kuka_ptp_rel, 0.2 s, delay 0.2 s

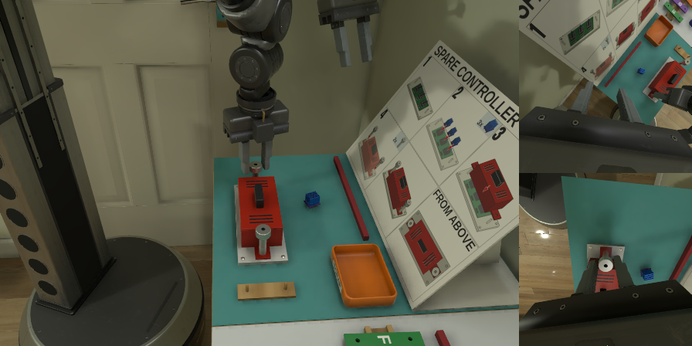R joints 81 -3 -127 79 -53 -3 -135, 477 -31 869, 0 0 -100, 77 64 0, 31. L joints 68 30 -68 89 -73 -24 -84, 621 155 1033, 33 -29 -90, -66 -76 1, 44. Torso joints 887. Base. Camera 683 -672 1354, -24 76 -60, 95 31 2

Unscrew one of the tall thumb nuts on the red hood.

R: PTP_REL {A1 -2.60, A2 1.41, A3 5.29, A4 -1.07, A5 -4.10, A6 -2.83, A7 21.16}
